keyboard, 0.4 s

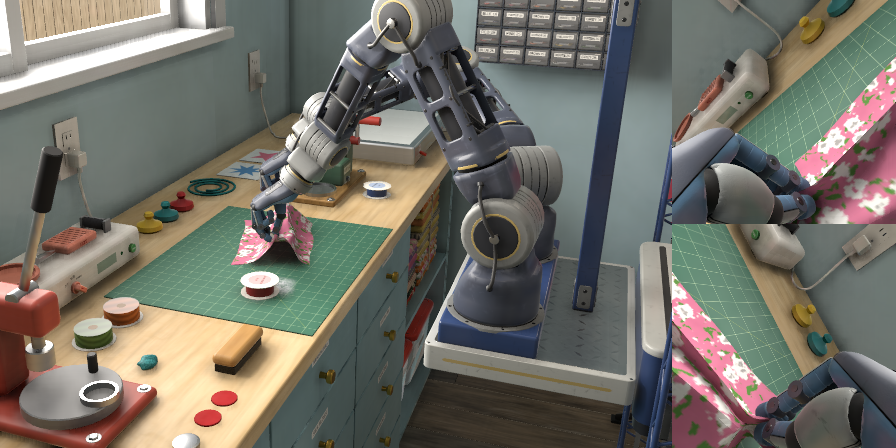R -124 590 1624, -1 100 0, -100 -1 -3, 0, tips 12 30 105, 21 38 104, 6 40 105, -8 36 47. L -122 590 1424, -1 100 -1, 100 1 3, 0, tips 14 -30 105, 20 -40 105, 5 -38 104, -8 -36 47. Camera 1533, 1 37 93, 100 -1 0

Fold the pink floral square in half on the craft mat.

R> d46 r51 s1 L> d46 r51 s1
